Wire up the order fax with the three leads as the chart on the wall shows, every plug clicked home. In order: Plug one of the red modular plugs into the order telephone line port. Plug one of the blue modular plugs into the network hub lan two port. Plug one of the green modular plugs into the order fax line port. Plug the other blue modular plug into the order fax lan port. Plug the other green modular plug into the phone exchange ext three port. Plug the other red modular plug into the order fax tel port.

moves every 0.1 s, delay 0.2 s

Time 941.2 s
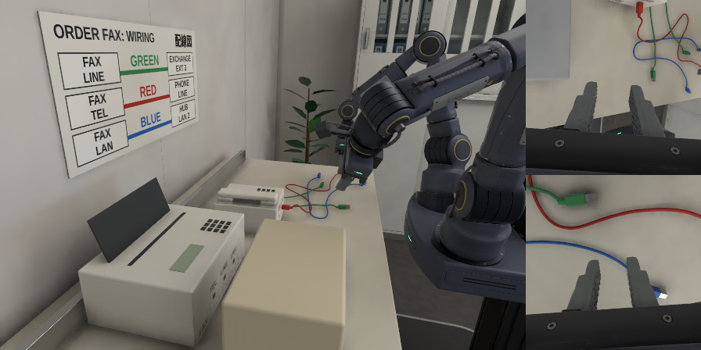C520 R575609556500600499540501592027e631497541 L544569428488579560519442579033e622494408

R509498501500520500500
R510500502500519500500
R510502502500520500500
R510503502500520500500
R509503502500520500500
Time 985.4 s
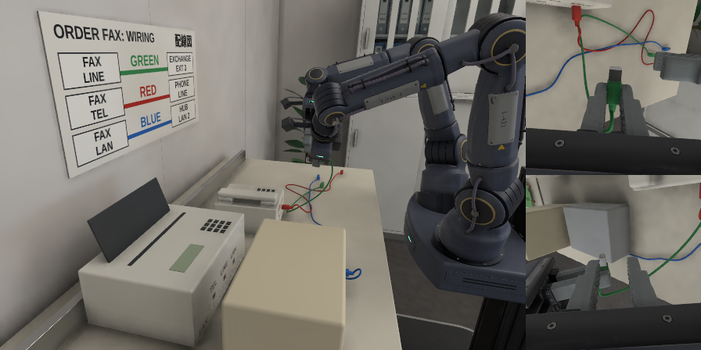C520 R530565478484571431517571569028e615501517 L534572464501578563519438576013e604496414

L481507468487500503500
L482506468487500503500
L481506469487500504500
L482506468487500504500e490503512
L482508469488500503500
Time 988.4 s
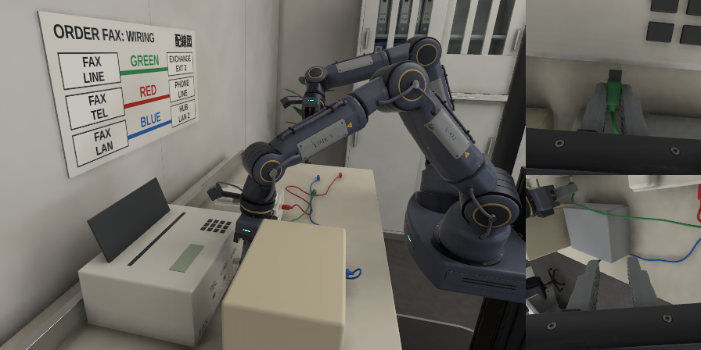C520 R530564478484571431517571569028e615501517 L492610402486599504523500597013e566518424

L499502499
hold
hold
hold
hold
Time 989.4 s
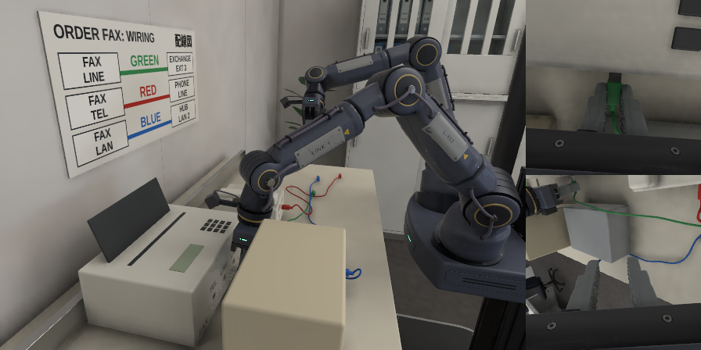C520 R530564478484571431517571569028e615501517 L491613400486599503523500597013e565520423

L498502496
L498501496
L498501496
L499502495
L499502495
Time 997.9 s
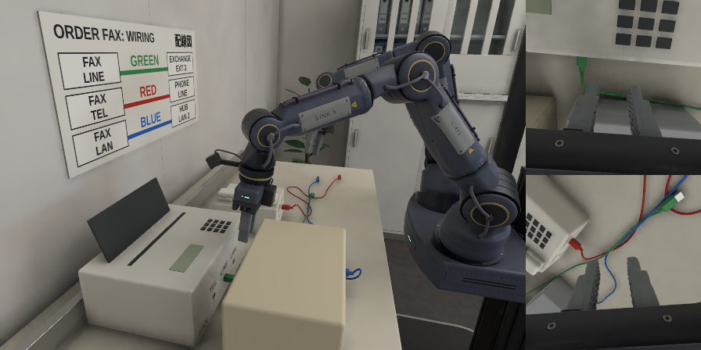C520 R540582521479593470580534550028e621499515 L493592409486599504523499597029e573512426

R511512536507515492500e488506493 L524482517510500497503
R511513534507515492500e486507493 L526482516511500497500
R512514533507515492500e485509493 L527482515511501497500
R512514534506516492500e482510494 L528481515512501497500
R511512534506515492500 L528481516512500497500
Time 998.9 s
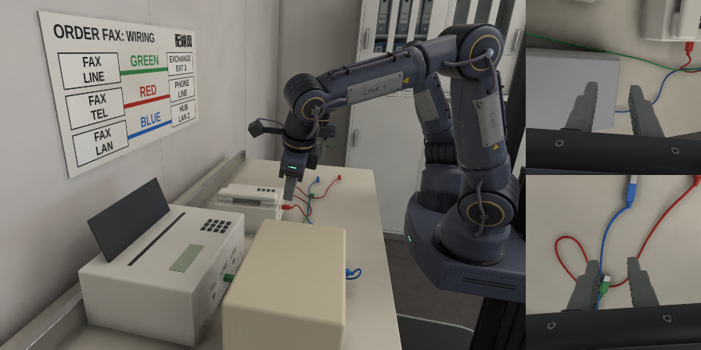C520 R550597556499600498600501503028e606508510 L518573425495592539521463590032e595499415

R509522519501510500500 L527480515512501497500
R508522519500510500500 L526480515512501497500
R508522519500510500500 L527480515512500497503
R507520518500509500500 L527480516511500497500
R507517515500507500500e488510506 L527480515511500497500
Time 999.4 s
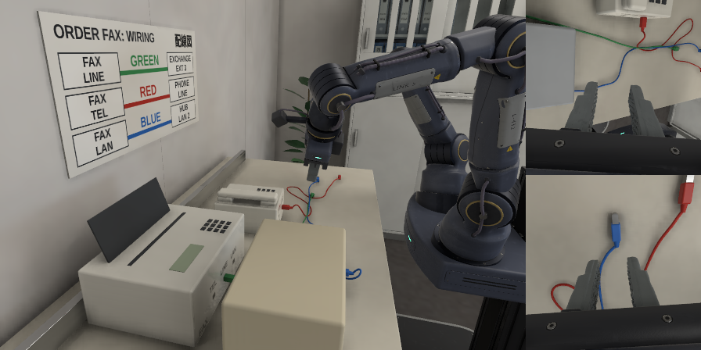C520 R554608566500600499599500484028e599512514 L531564432499582557519444580032e607497407

R504511510500505501500 L524482513510500497500
R503506507500503501500 L521484511509501498500
R502502503 L516488508507501499500
L510493505504500499500
L505497502502500499500
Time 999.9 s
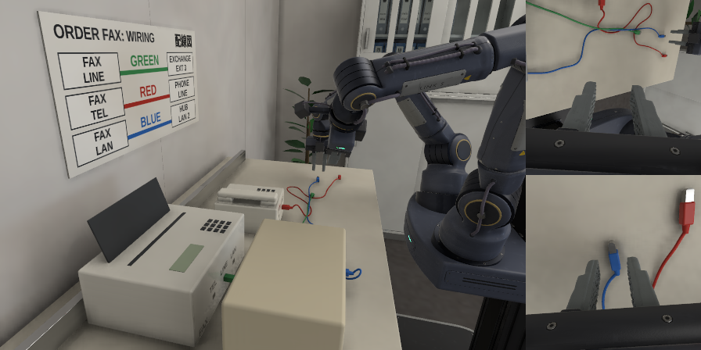C520 R555613571500600499597500476028e595515517 L542555438503571570517431570035e617497400

hold
L501499500
hold
R501500500500500500497
R501501501
R501502502500499500500
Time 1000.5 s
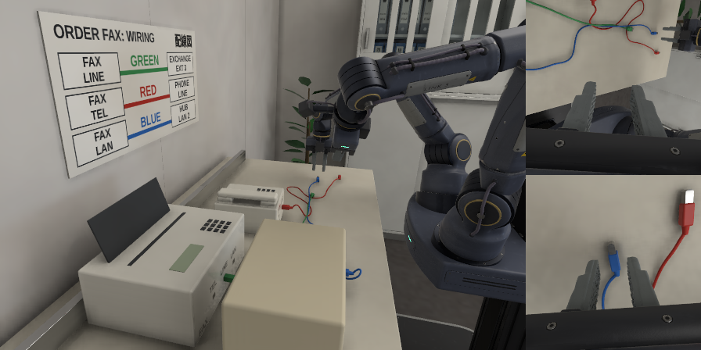C520 R555613571500600499597500476028e595515517 L543555439503570571517429569035e617497399

R502505503500498500500
R502508504500496500500
R502511505500495500500
R501512507500495500500
R501512506500496500500
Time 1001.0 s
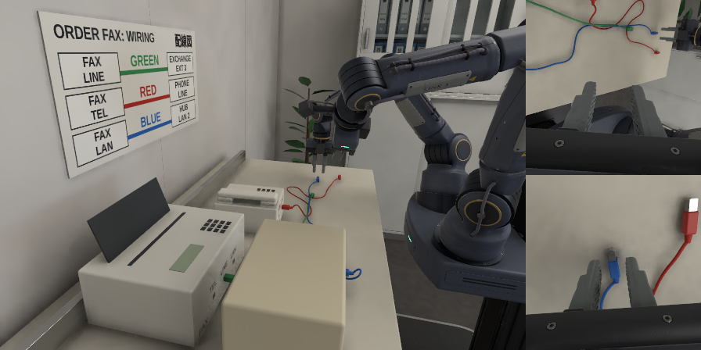C520 R556617573500600499598500481025e594516519 L543555439503570571517429569035e617497399

R501511503
R502509501
R502507501
R501505500
R500503500
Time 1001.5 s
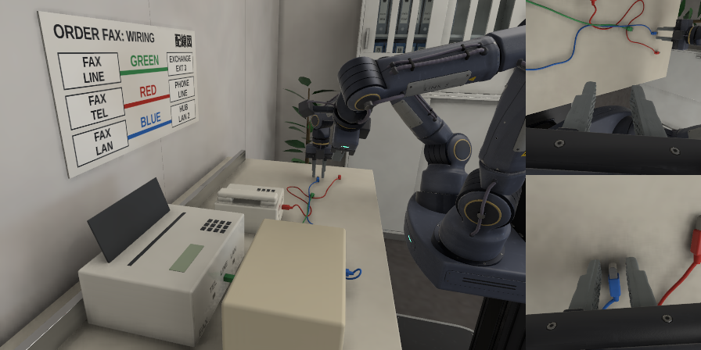C520 R556622574500600500599500485025e592518521 L543555439503570571517429569035e617497399

hold
hold
R501499500500499500475
hold
hold
hold
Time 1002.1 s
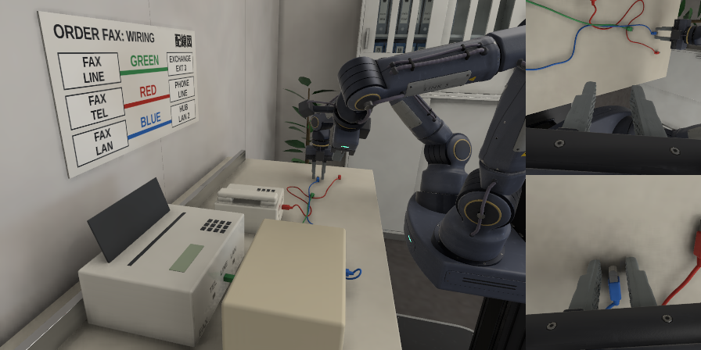C520 R556623574500600499599500485025e591519522 L543555439503570571517429569035e617497399

hold
hold
hold
hold
hold
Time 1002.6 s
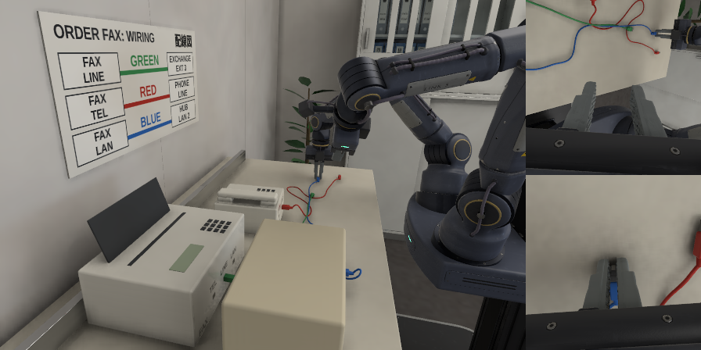C520 R556623574500600499599500486007e591519522 L543555439503570571517429569035e617497399

hold
R500495500
R500489498500499500500
R499479494500498500500
R499472489500497501500
R498465481500493502500
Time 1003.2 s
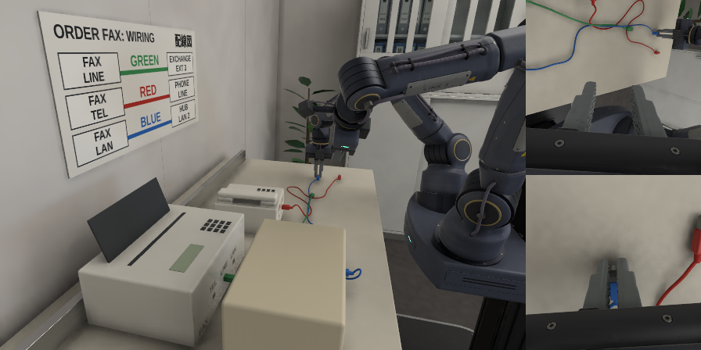C520 R556619573500600499599500487007e593517520 L543555439503570571517429569035e617497399

R498464474500489503500e526480482
R496462469500486504500e529480482
R496463469499486505500e530481485
R497462469499486505500e532481488
R498462469499487505500
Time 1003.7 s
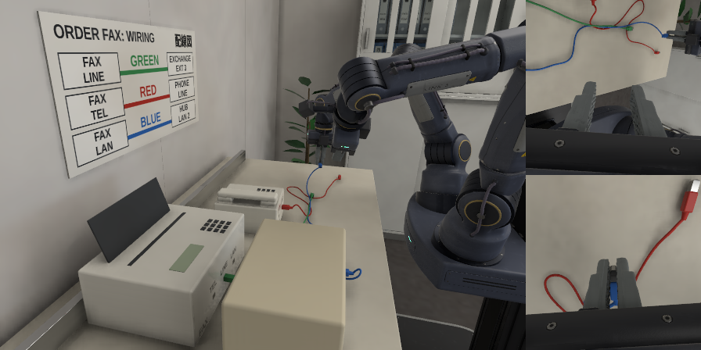C520 R553601560494600499600506506007e607506512 L543555439503570571517429569035e617497399

R497463470499487504500
R496464470499487505500
R495471467498486506500
R494480463496485507500
R492485460495484508500
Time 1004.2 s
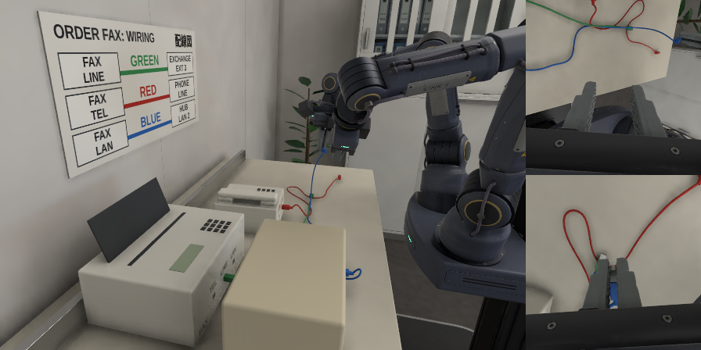C520 R551583544485599495594515529007e624499509 L543555439503570571517429569035e617497399

R492486460494483509500
R492485459494483509500e515495506 L501499502
R492484460494483509500 L502499505
R492485460494484508500 L502498510
R492486460494484508500 L502497515
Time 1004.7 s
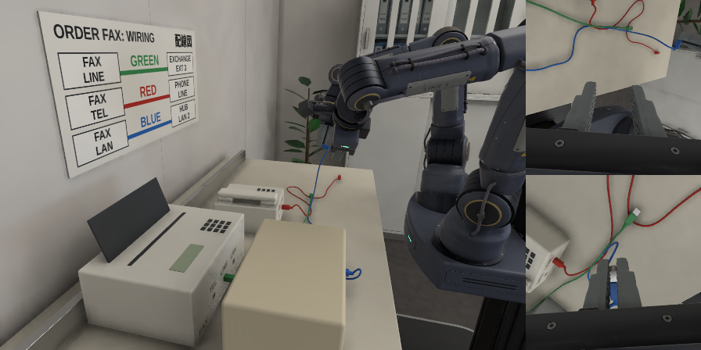C520 R547575523475595480579532553007e633495512 L543555440503570571517429569035e617497399

R493488460494484508500 L502496518
R493490461494484508500 L504496520
R494493463492484507500 L505495522
R494496464491483506500e490502505 L505495523
R494498466490484506500e486503503 L503496523
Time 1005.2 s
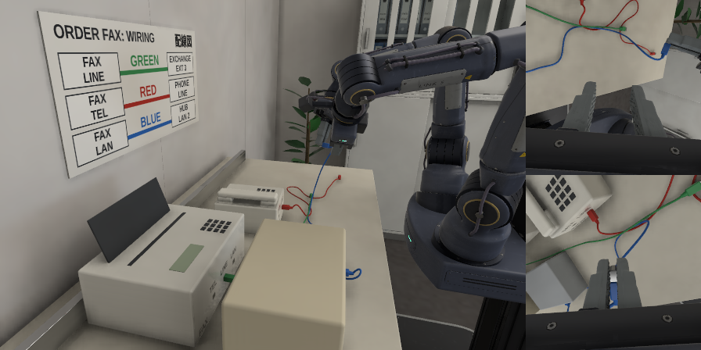C520 R543570503471588462556548568007e634495516 L544553449503570571517429569035e618497399

R494499466490484505500 L503497523
R495499466490484505500 L503500521
R496500465490484505500 L503503518
R496500468491485505500 L503507514
R496499473492487504500 L502510512
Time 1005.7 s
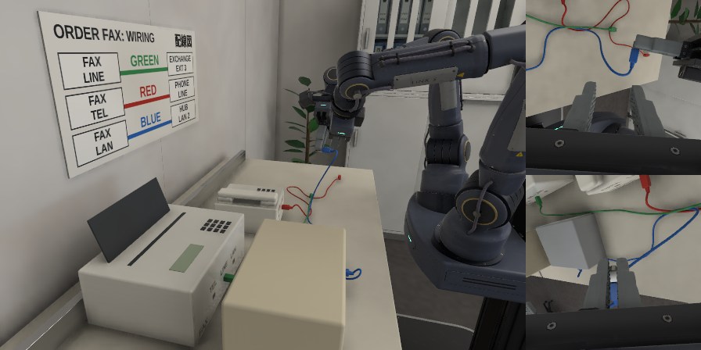C520 R539569485478577441530564571007e626497517 L545553459503570571517429569035e618497400

R497499481494491503500 L502511511
R499499489496495502500 L503511512
R501499495 L503510512
L502510511
R501499500500500500500 L501509510
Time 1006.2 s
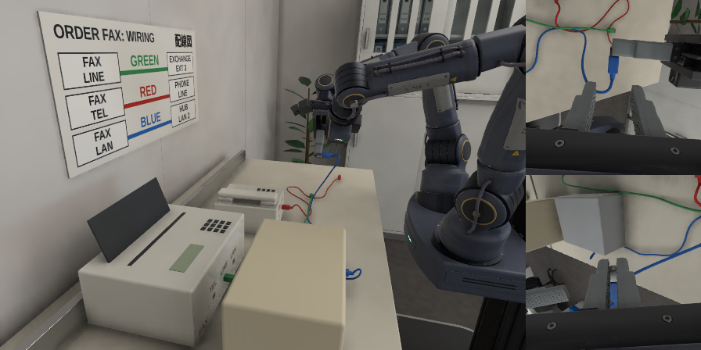C520 R538569476483570431517571568007e620499518 L546559465503570571517429569035e616496401

L502508509
L502506506
L502503504
hold
hold
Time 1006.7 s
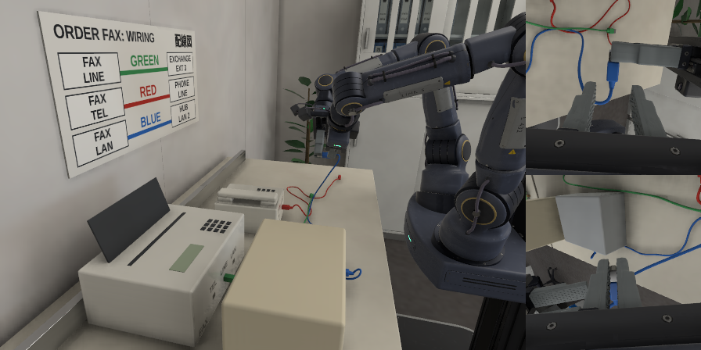C520 R538569476483571431517571568007e620499517 L546563469503570571517429569035e614496403

hold
L501500501
L501501502500500500497
L501503504
L501505505
L501507507
L501508509500500500496
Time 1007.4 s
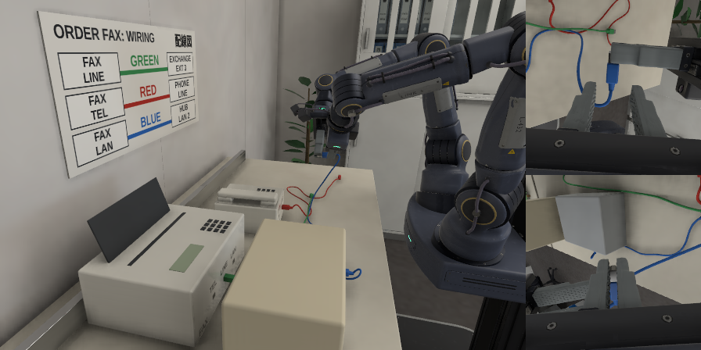C520 R538569476483571431517571568007e620499517 L546564470503570571517429569032e613496404

L500508509
L500507509
L500506508
L500505507
L500503505
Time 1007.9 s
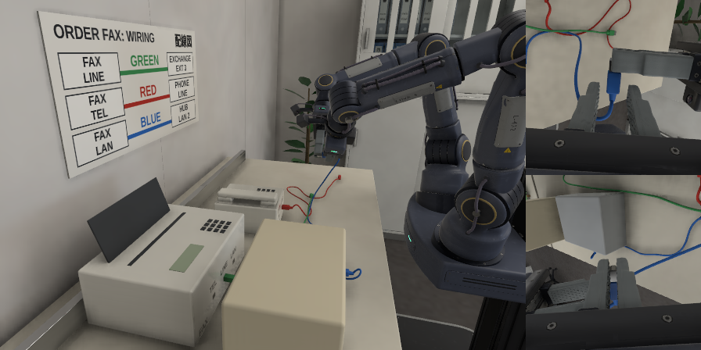C520 R538569476483571431517571568007e620499517 L545568474503570571517429569028e610496407

L500502503
hold
hold
L501500500500500501472
hold
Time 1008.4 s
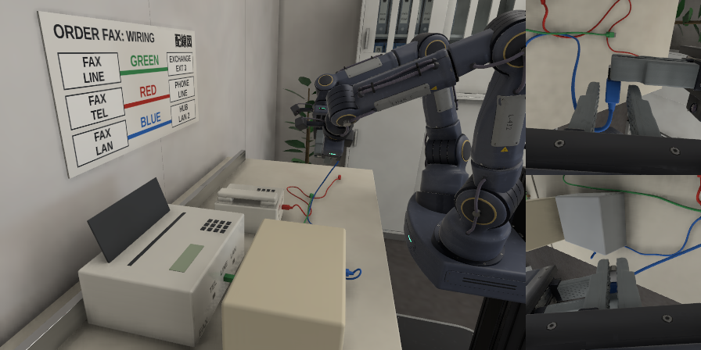C520 R538569476483571431517571568007e620499517 L545569476503570571517429569028e609496408

hold
hold
hold
hold
hold
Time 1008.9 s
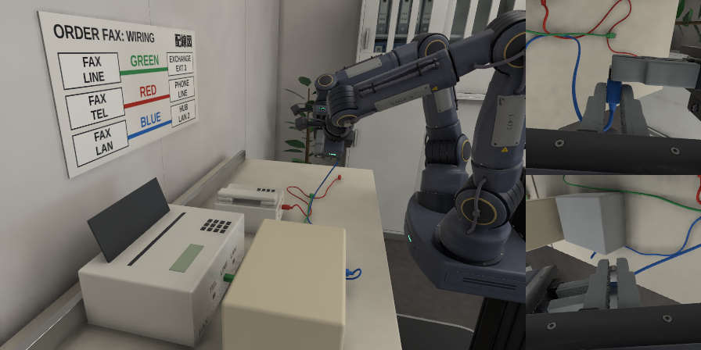C520 R538569476483571431517571568007e620499517 L545570476503570571517429569013e609496408

hold
R502499501500500500521
L502499500500500500500
hold
L501499500
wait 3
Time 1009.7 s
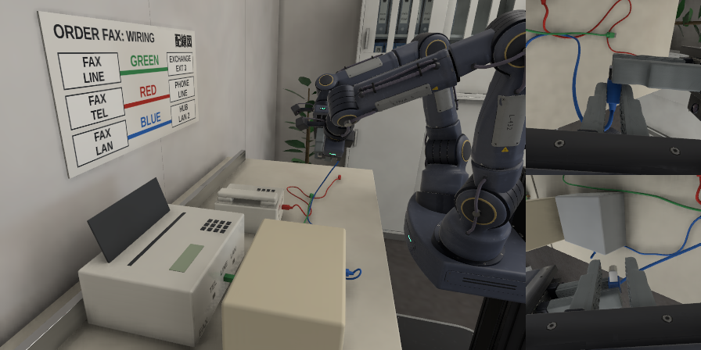C520 R538569476483571431517571568028e621499518 L545569476503570571517429569013e610496408

R500499502
R500497503
R500495505
R499493507 L500500499499500500500
R498492510 L497501497498500500500
R498492510 L493504492495500501500
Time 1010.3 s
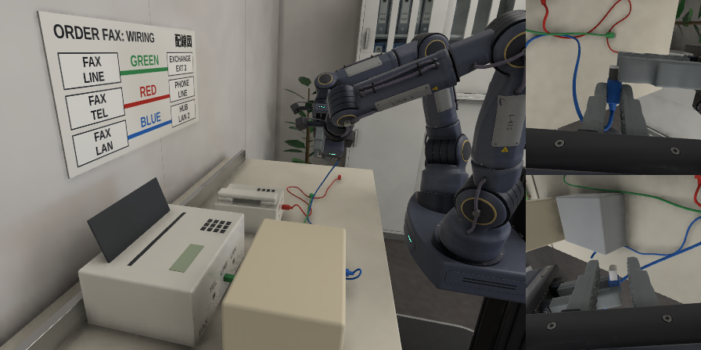C520 R537568478483571431517571568028e621499518 L545570476503570571517430569013e609496408

R498493508 L489506487493500502500
R499494506e499501498 L484507481490500503500e494500511
R500495504 L481509476488500503500
R501497502 L479510475486500504500
L478511474486499504500
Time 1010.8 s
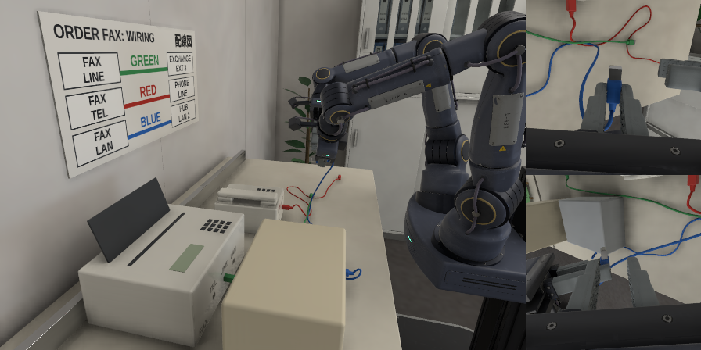C520 R536565481483571431517571568028e621499519 L538573468501580561519440578013e607496412

L478511475486500504500
R501499501 L479511474486500503500
L479511474486500503500
L478511474486500504500
L479511476488500504500
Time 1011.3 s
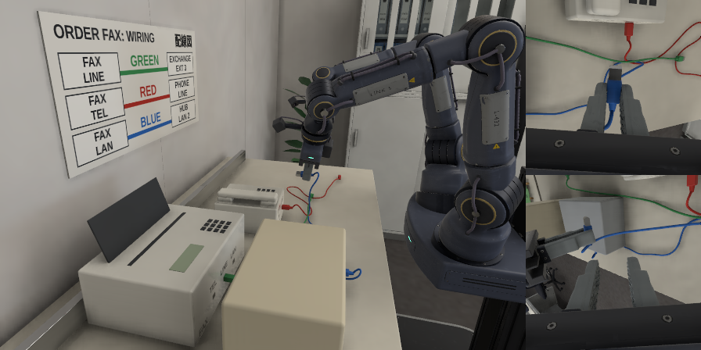C520 R536564482483571431517571568028e621499519 L526579455496592539522462590013e601497418

L480512479490500503500
L483513482492500502500
L484514482493499502500
L484514483494499502500
L483515483493500502500
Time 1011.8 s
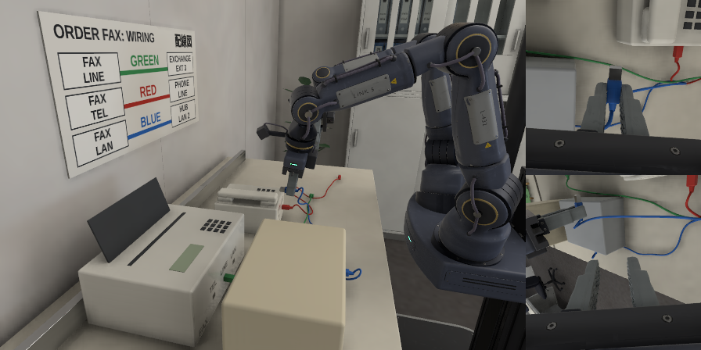C520 R536564482483571431517571568028e621499519 L516586444492597523523479595013e594499423

L483515483493500502500
L484513483493500502500
L485512484494500502500e485508511
L485513483493500502500
L485513484493500502500
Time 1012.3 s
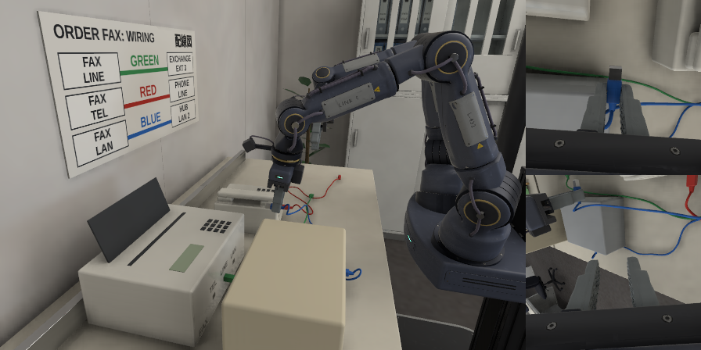C520 R536564482483571431517571568028e621499519 L507593435489599512523491597013e586503428

L485513484494500502500
L488513486496500502500
L492513489498500501500
L495512490
L496512491
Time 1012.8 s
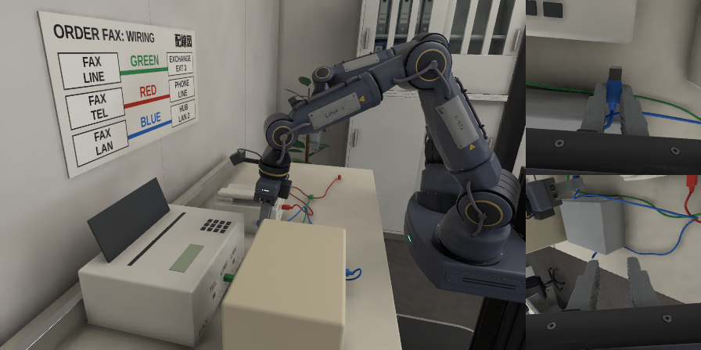C520 R536564482483571431517571568028e621499519 L500601428486599504524500597013e579508431

L496512490
L496512491
L496512491
L496512492
L497512492
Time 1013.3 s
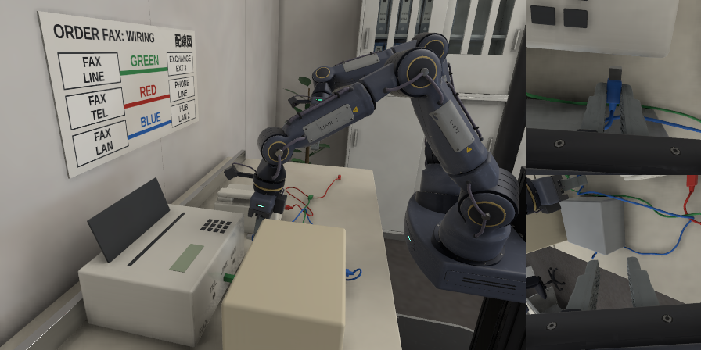C520 R536564482483571431517571568028e621499519 L498607423486599503523500597013e574511429

L498511492
L498508494
L499504496
L499502498
hold
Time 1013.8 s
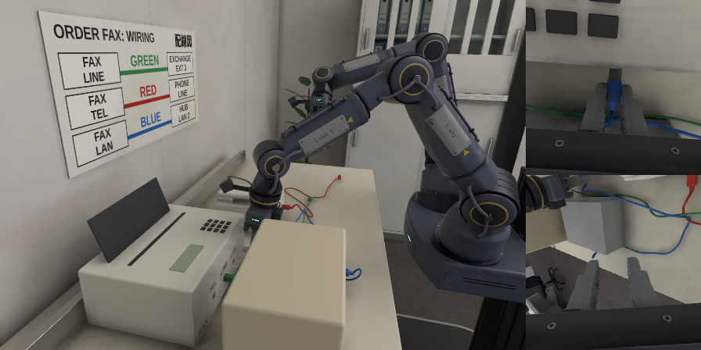C520 R536564482483571431517571568028e621499519 L496613419486599504523500597013e570514428

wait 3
L500499499
L499499497
L499500495
L499501493
L498502492
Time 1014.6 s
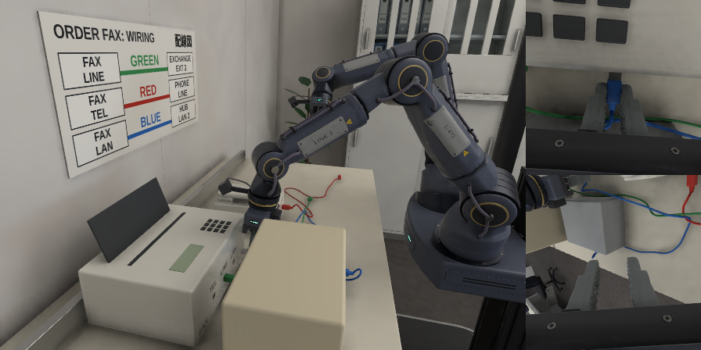C520 R536564482483571431517571568028e621499519 L495613418486599503523500597013e570515427

L497501492
L497501492
L497501492
L498501493
L498500493
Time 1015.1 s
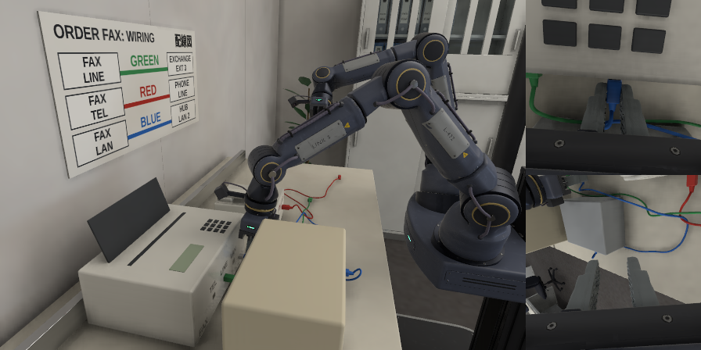C520 R536564482483571431517571568028e621499519 L494614414486599504523500597013e568517425

L498500494
L499500496
L500500498
hold
hold
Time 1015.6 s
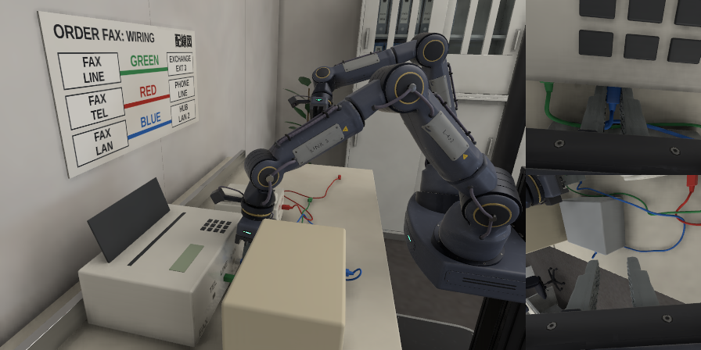C520 R536564482483571431517571568028e621499519 L492615411486599504524500597013e567518424

hold
L500498500
hold
L500499499
L500499499
L499499500
L498498501
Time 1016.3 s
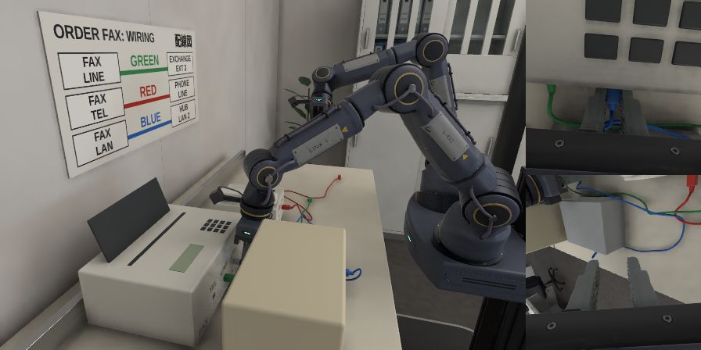C520 R536564482483571431517571568028e621499519 L492615410486599503523500597013e566518424

L498498501
L498499501
L497499501
L497499501
L496499501
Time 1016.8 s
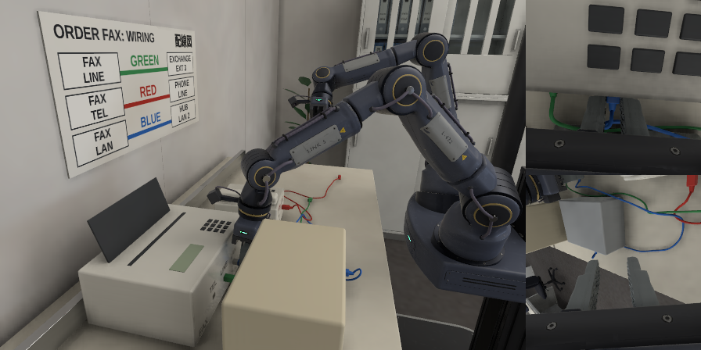C520 R536564482483571431517571568028e621499519 L491615411487599504524500597013e565519424

L496499501
L496499501
L496499501
L495499501
L495499501
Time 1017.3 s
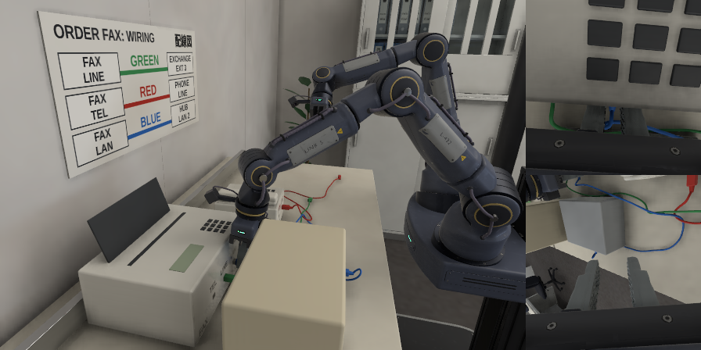C520 R536564482483571431517571568028e621499519 L489615411487599504524500597013e565520424

L494499501
L494499501
L494499501
hold
hold
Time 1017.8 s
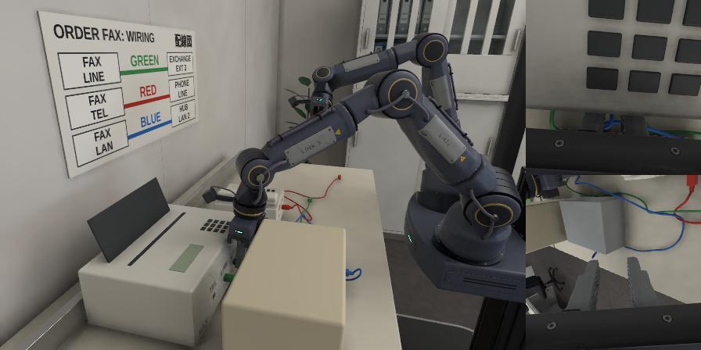C520 R536564482483571431517571568028e620499519 L488615411488599504524499597013e564521424

L497499501
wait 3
L496499501
hold
L495500501
L494500501
L493500501
hold
hold
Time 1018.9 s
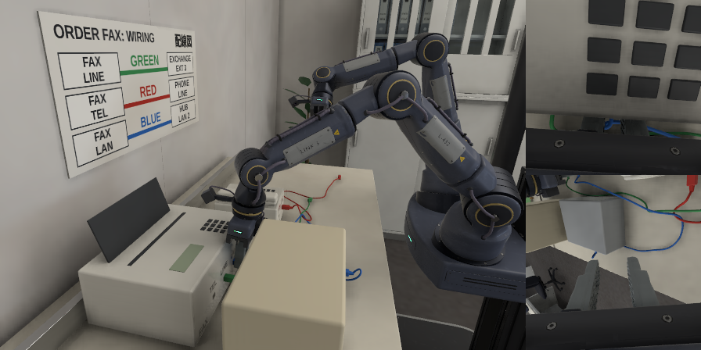C520 R536564482483571431517571568028e620499519 L488615411488599504524499597013e563522424

hold
hold
L494500501
L495500501
L496500501
L497500500
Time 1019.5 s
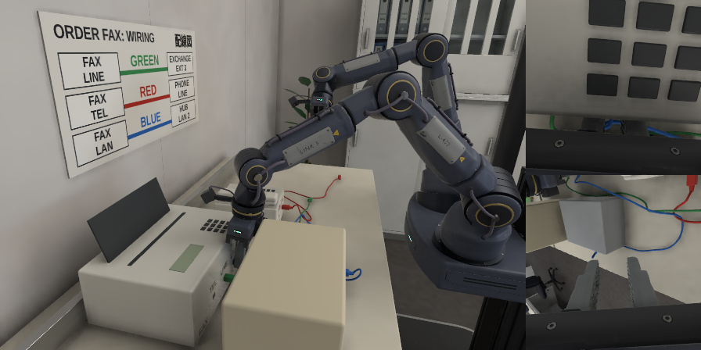C520 R536564482483571431517571568028e620499519 L488615411488599504523499597013e563522424

L498500500
L499500500
L501500500
hold
L502499500
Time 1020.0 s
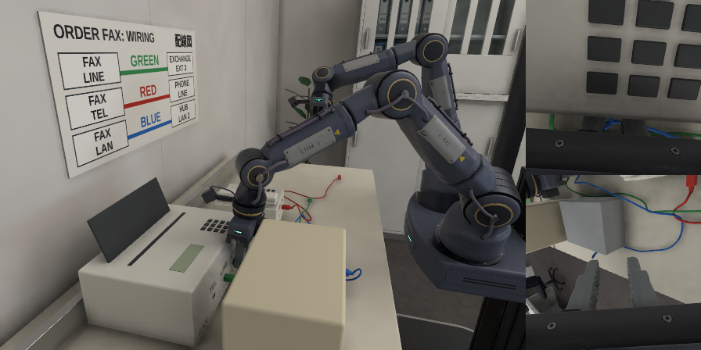C520 R536564482483571431517571568028e620499519 L488615411487599504523500597013e564521424

hold
L503499499
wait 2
L501499500
L500499500499500499514
L500499500499500500513
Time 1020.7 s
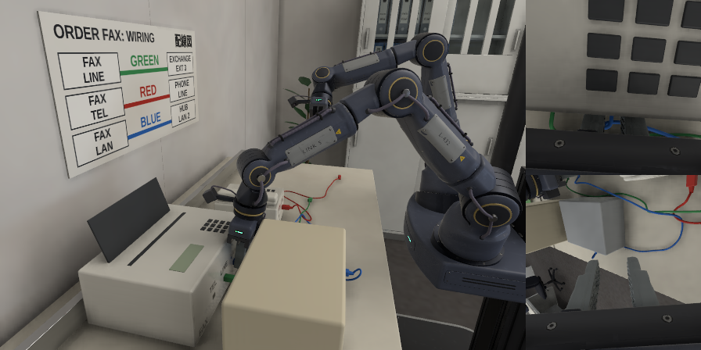C520 R536564482483571431517571568028e621498519 L488615411486599504524500597013e564520424

L500499500
hold
hold
hold
hold
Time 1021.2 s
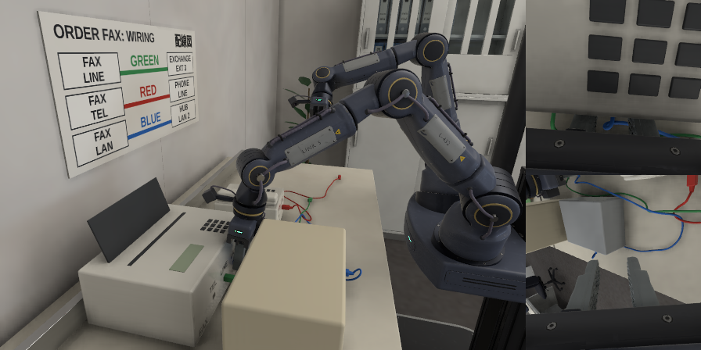C520 R536564482483571431517571568028e621499519 L488615411486599503524500597026e564521424

hold
R501501502501501499500 L501498500
R501502504501503498500 L501496500
R502505507503507497500 L502492500
R502508510504511495500 L503488500
R502511513505514493500 L504485500e504496503
R502513516506516492500 L504484500
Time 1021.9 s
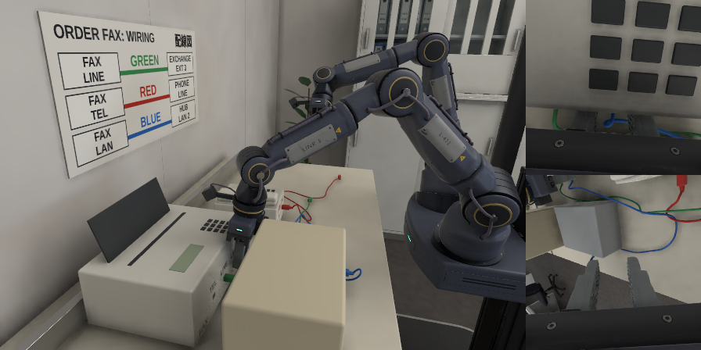C520 R536567484481574435527567569028e622498518 L488612411486599503524501597026e565519424

R502514516507516492500 L503483501
R502513516507516492500 L504483501
R502513516507516491500 L507482505
R503514517507517491500 L511480509500500500503
R503514516506516492500 L513478511
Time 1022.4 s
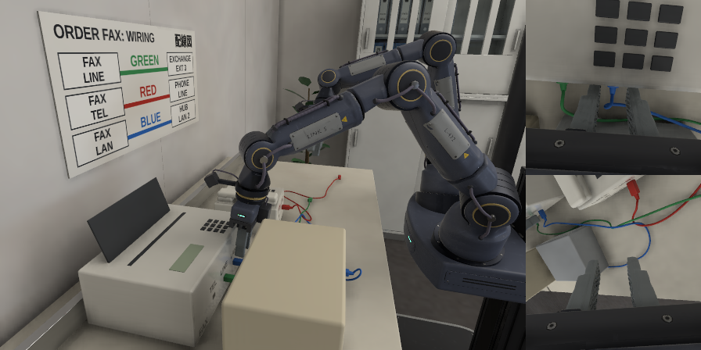C520 R536574492476584451555553564028e624498513 L490604411486599503524501597026e569516425

R503514516506516492500e497504482 L513476511500499500504
R503513516507516492500 L513476512
R503513516507516491500 L514478513501500499500
R504513516507516491500 L517480513502501499500
R503514517507516491500 L520482513504500498500
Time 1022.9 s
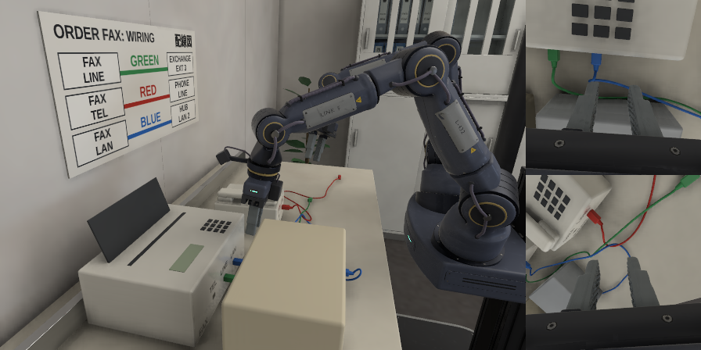C520 R537581500478592468579537550028e623500505 L496593417486599503523500597030e578508426

R504513516506516492500 L524484513506500498500
R504514516506516492500 L527486512507500497500
R504513516507516492500 L530487513508501497500
R503513516507516492500 L530487513508501497500
R504513515507516492500 L530487513508500497500
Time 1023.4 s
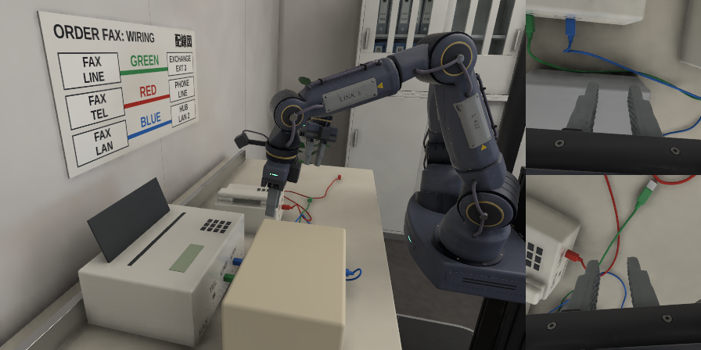C520 R539588509486598484594518528028e618504497 L508585424490599514523489597030e588502421

R504513515507516492500e484517482 L530487513508500497503
R504512515506516492500 L529487513508500497500
R504513515506517492500 L530487513509501497500
R504519511504516494500 L530487513509501497500
R503525506502515497500 L530486512508500497500
